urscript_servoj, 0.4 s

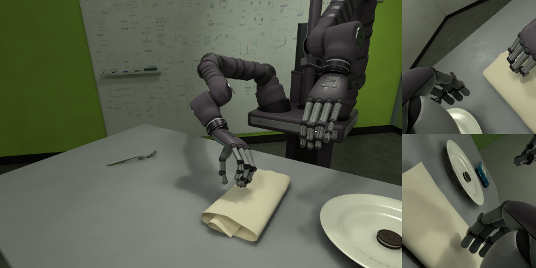R joints 14 68 52 74 -35 31 -73, 756 68 52, 39 21 -90, -6 98 20, 44, tips 15 13 139, 21 71 141, 4 72 140, -12 73 136, -27 75 121. L joints -43 23 -43 107 -16 20 14, 634 236 190, 0 0 -100, -100 0 0, 114, tips 15 24 137, 21 -109 141, 4 -109 141, -13 -110 136, -28 -111 118. Torso joints 420. Camera 1270 405 432, -70 -62 -36, -64 76 -5
servoj([0.2435, 1.1855, 0.9124, 1.2839, -0.6132, 0.5473, -1.2675]) # right
rq_move(157) # right
set_thumb([0.015, 0.013, 0.139]) # right
set_index([0.021, 0.071, 0.141]) # right
set_middle([0.004, 0.072, 0.140]) # right
set_ring([-0.012, 0.073, 0.136]) # right
set_little([-0.027, 0.075, 0.121]) # right
servoj([-0.7485, 0.3994, -0.7436, 1.8749, -0.2775, 0.3444, 0.2463]) # left
rq_move(0) # left
set_thumb([0.015, 0.024, 0.137]) # left
set_index([0.021, -0.109, 0.141]) # left
set_middle([0.004, -0.109, 0.141]) # left
set_ring([-0.013, -0.110, 0.136]) # left
set_little([-0.028, -0.111, 0.118]) # left
set_torso([0.420])

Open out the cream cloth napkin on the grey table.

servoj([0.2460, 1.2030, 0.9041, 1.2852, -0.6181, 0.5304, -1.2760]) # right
rq_move(156) # right
set_index([0.021, 0.071, 0.140]) # right
set_middle([0.004, 0.072, 0.141]) # right
